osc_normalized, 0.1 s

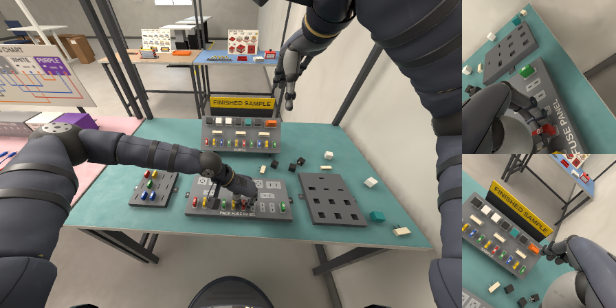R 492 -122 400, 0 0 -100, 100 0 0, 96, tips 15 -12 123, 21 106 124, 4 106 125, -13 107 122, -28 104 102. L 392 -45 46, 0 -1 -100, 0 100 -1, 3, tips 14 -37 124, 24 -54 125, 7 -55 125, -10 -43 56, -22 -42 51. Base. Head 0 45. Camera 129 1 556, 71 0 -71, 0 -100 0

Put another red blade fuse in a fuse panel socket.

[0.000, 0.000, 0.000, 0.000, 0.000, 0.000, -1.00, 0.000, 0.000, 0.000, 0.000, 0.000, 0.000, 0.000, 0.000, 0.000, 0.000, 0.000, 0.000, 0.000, 0.000, 0.000, 0.000, -0.001, -0.008, 0.000, 0.000, 0.000, 1.00, 0.000, 0.000, 0.000, 0.000, 0.000, 0.000, 0.000, 0.000, 0.000, 0.000, 0.000, 0.000, 0.000, 0.000, 0.000, 0.000, 0.000, 0.000, 0.000, 0.000]
